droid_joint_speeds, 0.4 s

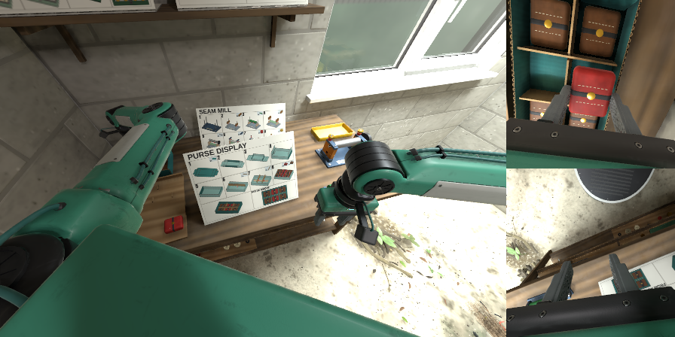R joints 94 38 -91 136 93 -89 79, 371 -112 1103, 0 0 -100, -32 95 0, 52. L joints 84 17 107 57 84 71 50, 552 738 940, -4 6 -100, 83 56 0, 55. Torso joints 738. Base. Head 17 49. Camera 131 24 1527, 63 19 -75, 29 -96 0

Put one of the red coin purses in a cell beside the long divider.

[0.00, 0.00, 0.00, 0.00, 0.00, 0.00, 0.00, 0.53, -0.06, 0.02, 0.04, -0.04, 0.03, -0.04, -0.01, 0.54, 0.000, 0.000, 0.000, 0.000, 0.00, 0.00]
